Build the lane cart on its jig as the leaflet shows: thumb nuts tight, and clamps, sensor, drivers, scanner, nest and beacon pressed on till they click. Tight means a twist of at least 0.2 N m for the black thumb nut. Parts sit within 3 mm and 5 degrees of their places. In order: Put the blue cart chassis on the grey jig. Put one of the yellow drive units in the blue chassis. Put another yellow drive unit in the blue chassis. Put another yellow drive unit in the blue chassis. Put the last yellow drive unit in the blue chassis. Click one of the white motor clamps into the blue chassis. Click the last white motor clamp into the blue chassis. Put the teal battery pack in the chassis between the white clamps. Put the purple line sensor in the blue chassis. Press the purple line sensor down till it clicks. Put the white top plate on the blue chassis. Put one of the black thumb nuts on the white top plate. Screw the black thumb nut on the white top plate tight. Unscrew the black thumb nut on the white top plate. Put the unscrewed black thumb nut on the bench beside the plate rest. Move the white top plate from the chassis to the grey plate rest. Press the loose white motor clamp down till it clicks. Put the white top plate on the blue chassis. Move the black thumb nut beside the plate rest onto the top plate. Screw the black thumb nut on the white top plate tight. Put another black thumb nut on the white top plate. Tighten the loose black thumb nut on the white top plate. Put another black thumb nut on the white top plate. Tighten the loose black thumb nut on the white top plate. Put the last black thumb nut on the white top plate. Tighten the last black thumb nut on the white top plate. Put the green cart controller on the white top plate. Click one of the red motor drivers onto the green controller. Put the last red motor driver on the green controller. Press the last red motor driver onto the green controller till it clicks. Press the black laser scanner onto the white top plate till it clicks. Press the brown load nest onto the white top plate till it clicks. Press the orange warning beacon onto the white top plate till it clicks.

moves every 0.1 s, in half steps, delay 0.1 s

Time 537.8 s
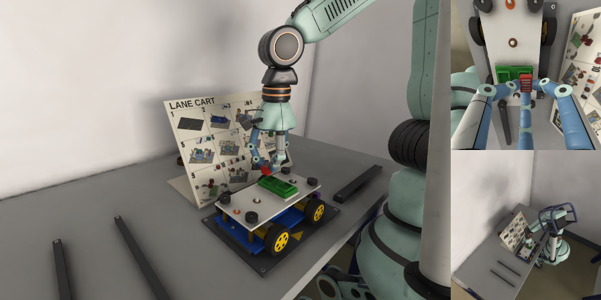C521 R528550375500600501483499598013t500483646i515509646m491505644e603445381

Rt501518490m500499499
Rt500513494i489487493m507497495
Rt501511495i492488494m503500498
Rt501513493i490485492m505498497
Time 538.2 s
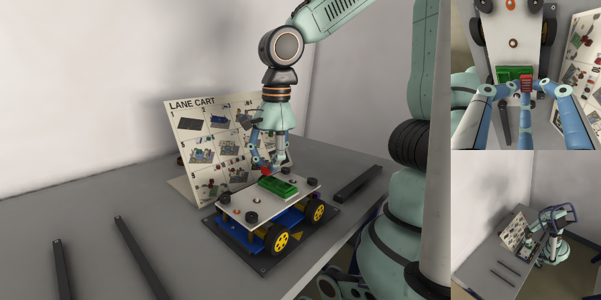C521 R528550374500600500483500598013t500484646i514510646m491504643e603445381

Rt501516491i487483489m507496495
Ri486483489
Rt501516491i485482488m508495495
Rt501518490i484481487m509495494
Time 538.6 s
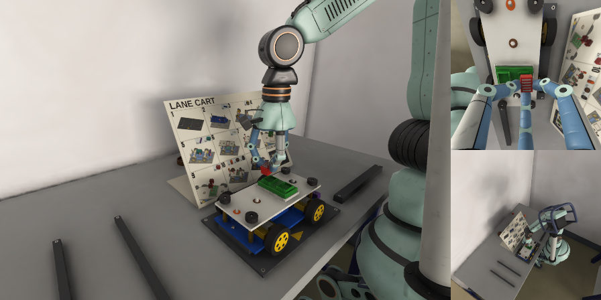C521 R528550374500600500483500598012t500484645i515510646m493504642e603445381

Rt501518490i483480486
R504506503494502507500t501519490m509494494
R511514504484504519500t501519490
R517516508481504525500t501519490m509495495
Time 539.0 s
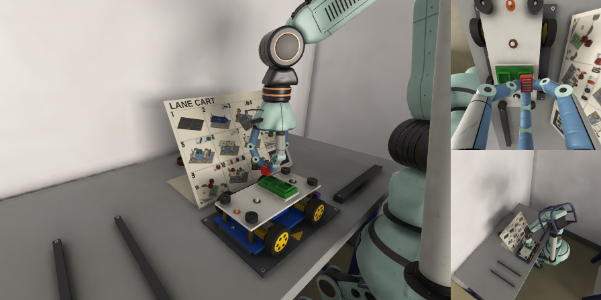C521 R528551375498600499483501599012t500484645i515510646m493504642e604445381

R515514507484504519500t501520489i482479485m510494494
R507508504491504513500t501521488i481478484m511494493
Rt501521488m510494493
Rt501520488
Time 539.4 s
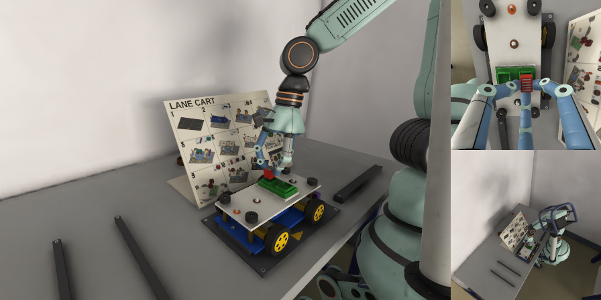C521 R530554375484598488485510598012t500484645i515510646m493504642e612444379

Rt501520488m509494494
hold
hold
Rt501521488
Rt501522488i480477483
Rt501522487i480477482m510494493
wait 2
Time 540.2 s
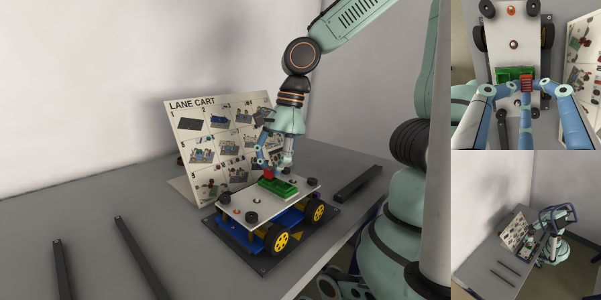C521 R530554375483598488486510598011t500484645i515510646m493504642e612444379

R500502500
R502506500500502502500
R502508500497502504500
R502508500
R500510500
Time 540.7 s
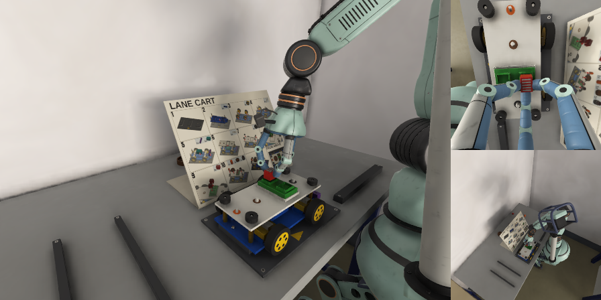C521 R530555375481597487486511598011t500484645i515510646m493504642e613444379

R500512500t501522487i479476482m509494494
R500512500
R500512500
R500516500t501523486i477475478m511493492
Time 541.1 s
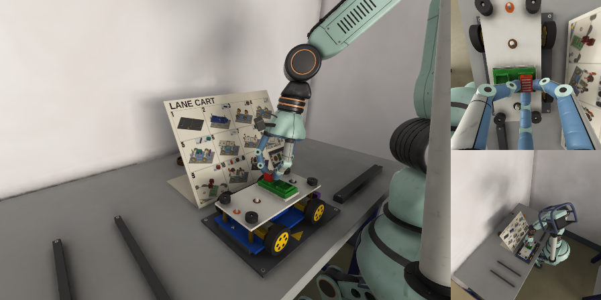C521 R530557376481597487486511598011t500484645i515509646m493504642e611444379

R500518498t501523486i476474478m512492492
R500522498t501524485m513492491
R500526500t500526485i469481476m522487482
R498500500500500500500t500528483i466480473m524486479
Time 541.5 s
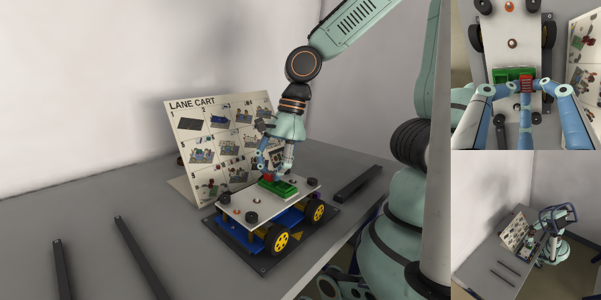C521 R530558376480597486486511598011t500484645i515509645m494503641e611444379

R498498498500500498500t500529482i465480471m525486478
Rt500529481m525486476
Ri466478470
hold
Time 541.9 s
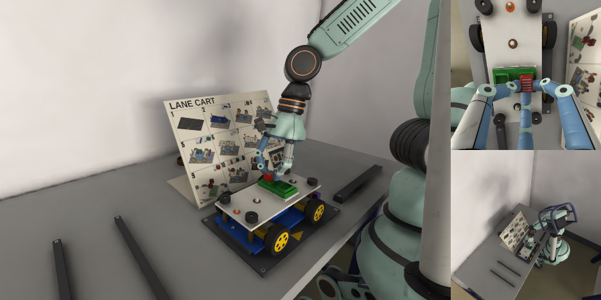C521 R530557375481597487486511598010t500485645i514510645m494503641e611444379

hold
Rt500528482i466478471m525485477
R500500500t500527483i467479473m524486479
R500496500
Rt500526484i468479474m523487480
hold
R500500500t500525485i470479476m522487481
R500502500
hold
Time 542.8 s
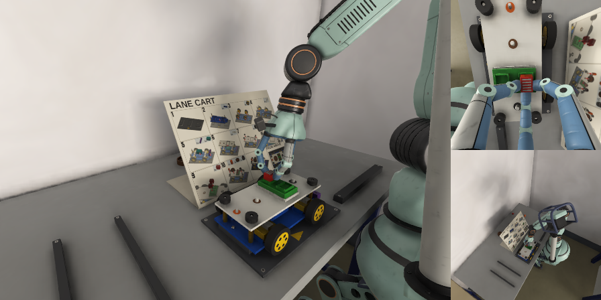C521 R530557375481597487486511598010t500485645i514510645m494503641e611444379

R500502500
hold
Rm521488482
Rt500519490i477484484m517491487
Rt500507497i491494496m506497496
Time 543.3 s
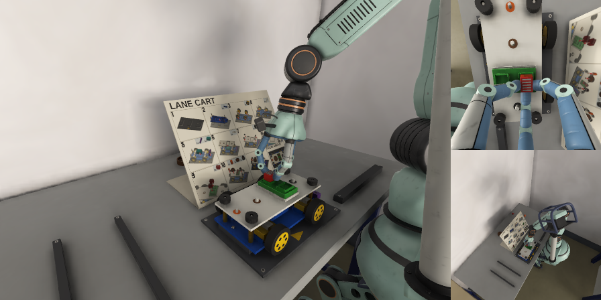C521 R530557375481597487486511598010t500485645i514510645m494503641e611444379

R498500500t500499500i501500500m499500500
Rt500497500i502501500m497502500
Rt500496499i504502499m496502500
Rt500492500i506503500m488507503
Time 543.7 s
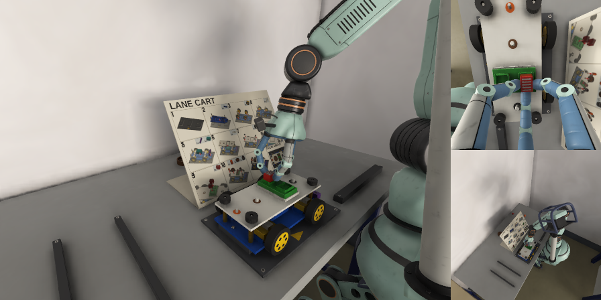C521 R530557375481597487486511598016t500482646i517511646m492505642e611444379

Rt500492501i507503501m488507504
Rt500495501i503501501m490506504
Rt500499501m494503502
Rm497502501
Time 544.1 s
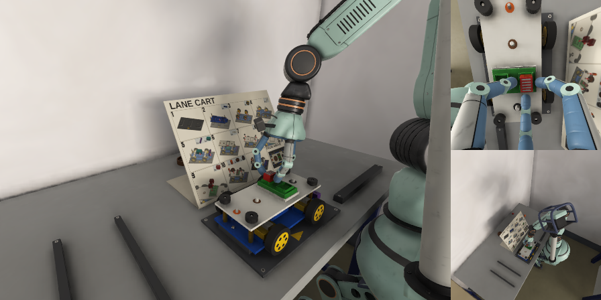C521 R530557375481597487486511598034t500474646i523514646m481511645e611444379

R502498500m498501501
R502496500
R502492502
R504476511502498498500
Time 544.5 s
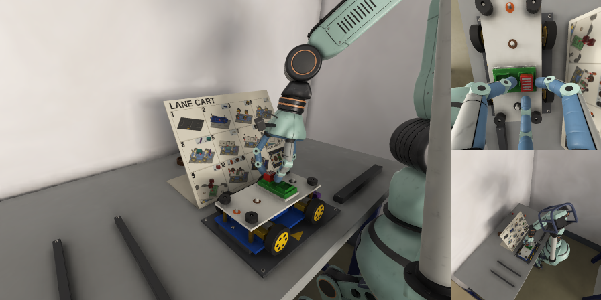C521 R530557375481597487486511598035t500474647i522514646m478513647e612444379

R507460524
R505464544503498496500
R502476558503498496500
R500490559503498496500
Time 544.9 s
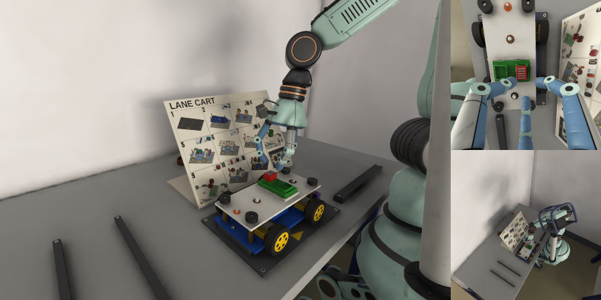C521 R532550381482598488485510598035t500474647i522514646m478513647e616444377

R499498557
R498498571505498497500
R497498585505496497500
R498500577505498497500
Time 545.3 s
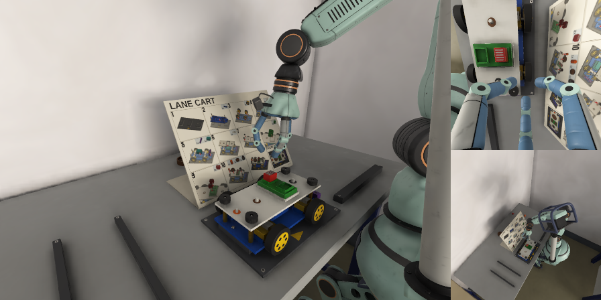C521 R531548395484598489484508598035t500474647i522514646m478513647e612444376

R498502557
R499504553504498499500
R498506557505498497500
R497510542
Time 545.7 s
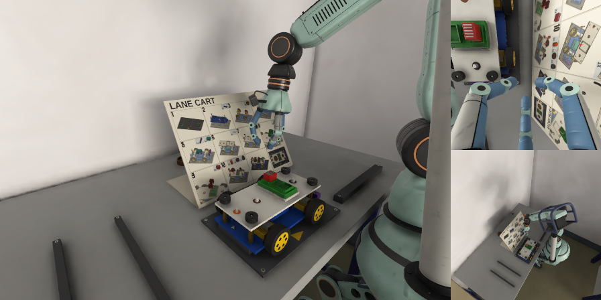C521 R531549409486599491482507598035t500474647i522514646m478513647e605444378

R499514522502498498500
R500510508
hold
hold
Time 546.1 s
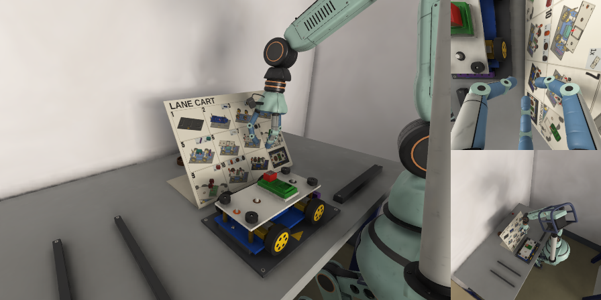C521 R531551416487599492481506598035t500474647i522514646m478513647e601445380

hold
B500495500
B501487500
B501480500
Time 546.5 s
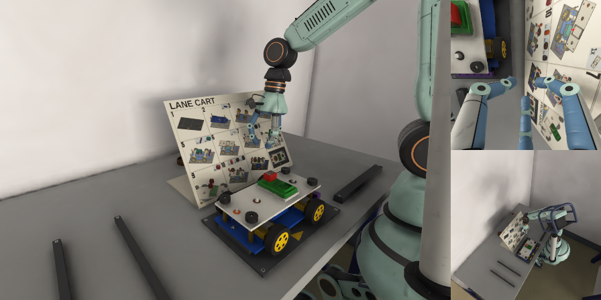C521 R531551416488599492481505598035t500474647i522514646m478513647e602445381

B501479500
B501483500
hold
hold
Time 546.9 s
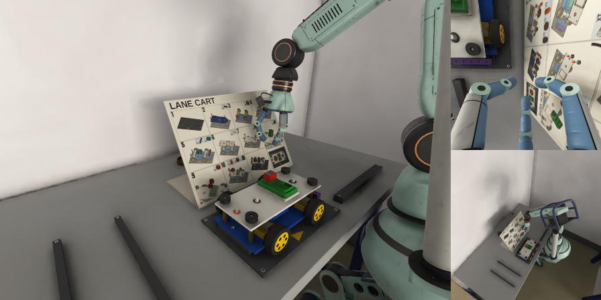C521 R538551422487599492481505598035t500474647i522514646m478513647e608445386

hold
hold
hold
hold
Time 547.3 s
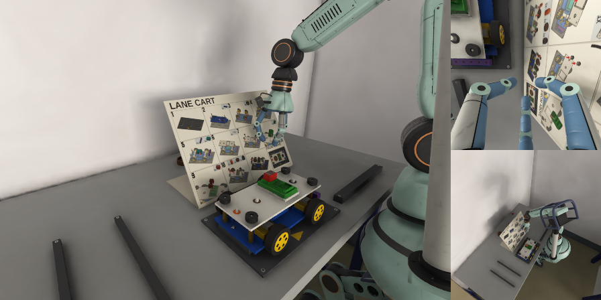C521 R537551422487599492481505598035t500474647i522514646m478513647e608445386

hold
R504472503t500495500i505502501m495503500
R509444508
R514436519i504502500m496502500
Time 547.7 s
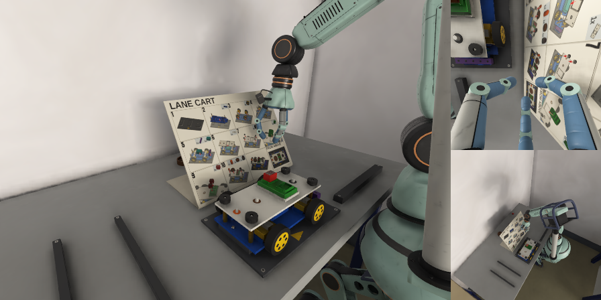C521 R538547422487599492481505598040t500472647i524514647m476514647e609445386

R519442535t500498500
R529452565502498498500
R538462592503496496500
R544466605503496495500
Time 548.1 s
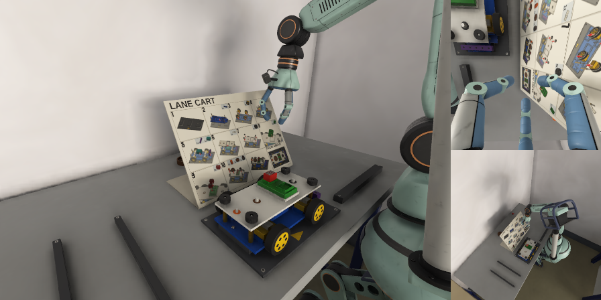C521 R544535433488599493480504598046t500469647i527516646m473515647e612444383

R547466610
R548466612505498497500
R546466612505496495500
R540472612505496495500
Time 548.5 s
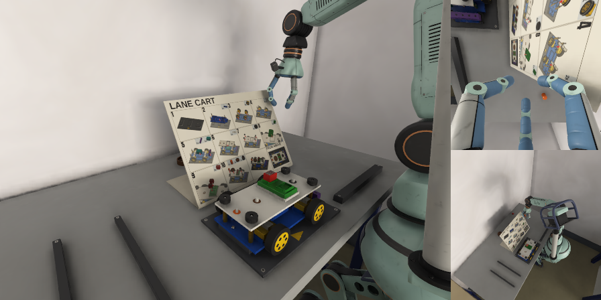C521 R554527457490599495478503597046t500469647i527516646m473515647e607445388

R528482610505498495500
R501508604505498495500
R470536596505496497500
R445556591505496497500
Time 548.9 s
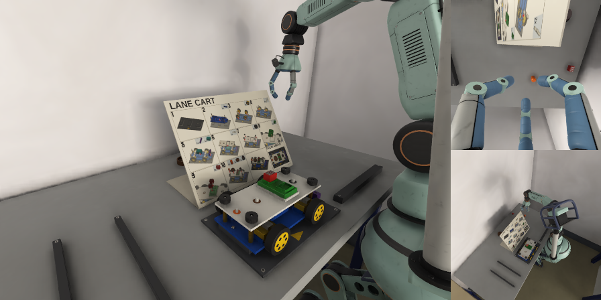C521 R557525480493600497476502597046t500469647i527516646m473515647e600450402

R432566584507496497500
R428572581507498497500
R428572581505498497500
R429570579505496497500
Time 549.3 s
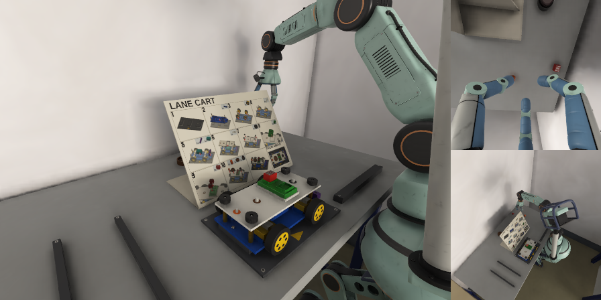C521 R542541501496600499473500596046t500469647i527516646m473515647e586467426

R426572581
R429568577506498499500
R434568572506496499500
R451566551
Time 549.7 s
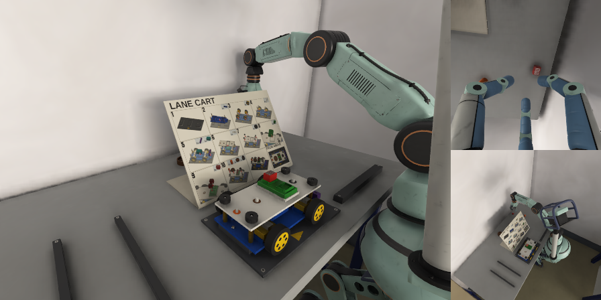C521 R529553516498600501471498596046t500469647i527516646m473515647e577485439

R471564531
R487550516502500500500
R495530505
R496514499502500500500
